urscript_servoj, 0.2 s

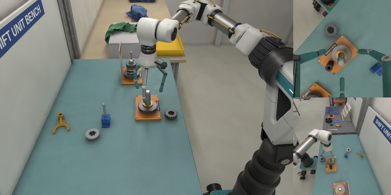R joints 118 61 -104 125 103 -90 48, 492 -256 121, 0 0 -100, 96 27 0, 109, tips 0 -60 199, 52 30 199, -55 32 199. Torso joints 305. Base. Camera 525 551 723, -3 -79 -62, -100 3 0
servoj([2.0541, 1.0613, -1.8110, 2.1893, 1.7955, -1.5624, 0.8312])
rq_move(96)
set_thumb([0.000, -0.060, 0.199])
set_index([0.052, 0.030, 0.199])
set_middle([-0.055, 0.032, 0.199])
set_torso([0.305])
set_base([0.000, 0.000, 0.0000])

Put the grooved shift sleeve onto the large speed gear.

servoj([2.0867, 0.9622, -1.7743, 2.0722, 1.8636, -1.6013, 0.8339])
rq_move(98)
set_middle([-0.053, 0.031, 0.199])
set_base([0.000, 0.000, -0.0001])
